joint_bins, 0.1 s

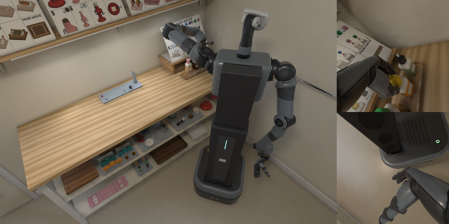R joints -23 21 -50 47 29 -41 -19, -119 -298 467, -80 -39 -46, 23 52 -82, 96, tips 17 -13 122, 29 106 123, 6 107 125, -18 107 121. L joints 101 88 -115 102 -105 39 -127, 584 316 1010, 1 0 -100, -99 -14 -1, 24, tips 17 -26 124, 26 -71 125, 6 -63 123, -14 -43 56. Torso joints 704. Base. Camera -986 27 1896, 65 28 -70, 32 -94 -8

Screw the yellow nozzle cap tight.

128 128 128 128 128 128 128 255 128 128 128 128 128 128 128 128 128 128 128 128 131 132 130 130 132 133 123 74 128 129 128 128 127 128 128 127 128 128 128 128 128 128 128 128
